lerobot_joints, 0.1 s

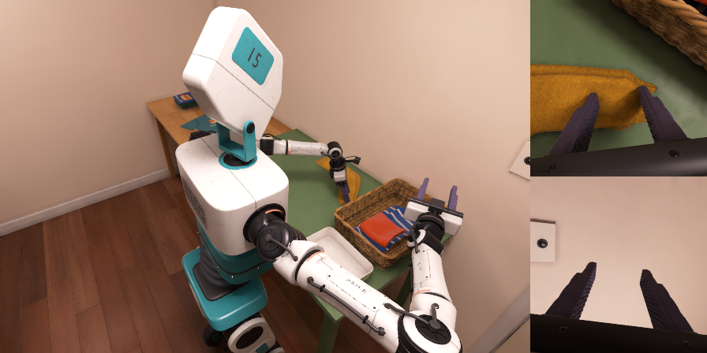R joints 128 80 -141 118 -60 -16 150, 589 -277 372, 89 45 0, -45 89 0, 64. L joints 64 16 -68 50 -115 65 -12, 659 109 19, 26 -23 -94, -67 -74 -1, 58. Torso joints 396. Base. Camera -200 -594 944, 40 68 -61, 85 -52 -2
{"right_j1.pos": 128.3, "right_j2.pos": 80.4, "right_j3.pos": -141.0, "right_j4.pos": 118.2, "right_j5.pos": -59.7, "right_j6.pos": -16.4, "right_j7.pos": 149.8, "right_grip.pos": 50, "left_j1.pos": 64.4, "left_j2.pos": 15.5, "left_j3.pos": -67.6, "left_j4.pos": 50.5, "left_j5.pos": -114.6, "left_j6.pos": 65.3, "left_j7.pos": -12.1, "left_grip.pos": 45, "t1.pos": 395.7, "forward.pos": 0.0, "left.pos": 0.0, "turn_left.pos": 0.0}

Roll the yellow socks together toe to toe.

{"right_j1.pos": 128.2, "right_j2.pos": 80.3, "right_j3.pos": -140.9, "right_j4.pos": 118.1, "right_j5.pos": -59.8, "right_j6.pos": -16.4, "right_j7.pos": 149.9, "right_grip.pos": 50, "left_j1.pos": 64.6, "left_j2.pos": 14.9, "left_j3.pos": -67.6, "left_j4.pos": 49.1, "left_j5.pos": -114.2, "left_j6.pos": 65.5, "left_j7.pos": -12.8, "left_grip.pos": 37, "t1.pos": 395.5, "forward.pos": 0.0, "left.pos": -0.1, "turn_left.pos": 0.0}
